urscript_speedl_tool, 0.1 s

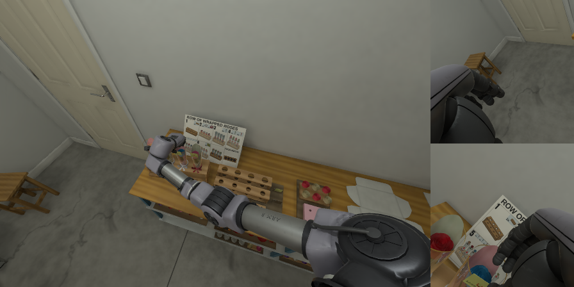R -202 686 504, 2 99 10, 12 -11 99, 21, tips 15 29 124, 22 65 125, 5 65 125, -11 40 66, -27 38 60. L -475 691 -131, 0 100 0, 74 0 -67, 96, tips 15 12 123, 26 -105 124, 5 -106 125, -16 -106 122, -40 -102 103. Base. Head -48 52. Camera 1024, 0 79 62, 100 0 0

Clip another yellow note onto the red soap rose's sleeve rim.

speedl(in_tool([-0.107, -0.071, -0.031, 0.00, 0.00, 0.00]), a=5) # right
rq_move(198) # right
set_thumb([0.000, 0.000, 0.000]) # right
set_index([0.000, 0.000, 0.000]) # right
set_middle([0.000, 0.000, 0.000]) # right
set_ring([0.000, 0.000, 0.000]) # right
set_little([0.000, 0.000, 0.000]) # right
speedl(in_tool([0.000, 0.000, 0.000, 0.00, 0.00, 0.00]), a=5) # left
rq_move(0) # left
set_thumb([0.000, 0.000, 0.000]) # left
set_index([0.000, 0.000, 0.000]) # left
set_middle([0.000, 0.000, 0.000]) # left
set_ring([0.000, 0.000, 0.000]) # left
set_little([0.000, 0.000, 0.000]) # left
set_base([0.000, 0.000, 0.00])
set_head([0.00, 0.00])
